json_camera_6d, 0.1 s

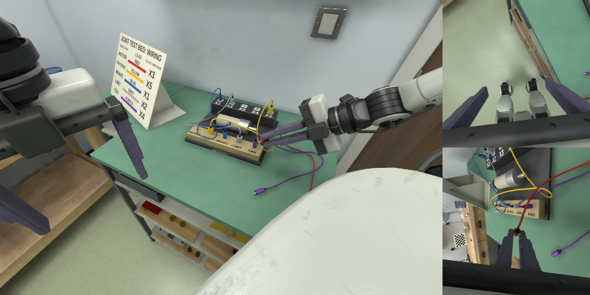R 131 -22 533, -71 21 67, 47 85 23, 13. L -188 69 283, 0 72 69, 76 -45 46, 128. Base. Head -40 44. Camera 490, 0 -72 -69
{"right": {"position": [0.131, -0.022, 0.533], "rotation": [0.527, -0.477, 0.704, 0.471, 0.853, 0.226], "gripper": 0.013}, "left": {"position": [-0.188, 0.069, 0.283], "rotation": [-0.646, -0.528, 0.551, 0.763, -0.448, 0.465], "gripper": 0.128}, "base": [0.000, 0.000, 0.000], "head": [-0.702, 0.766]}

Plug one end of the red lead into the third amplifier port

{"right": {"position": [0.129, -0.050, 0.547], "rotation": [0.604, -0.548, 0.579, 0.480, 0.830, 0.285], "gripper": 0.000}, "left": {"position": [-0.188, 0.069, 0.283], "rotation": [-0.646, -0.529, 0.550, 0.763, -0.448, 0.465], "gripper": 0.128}, "base": [0.000, 0.000, 0.000], "head": [-0.702, 0.766]}
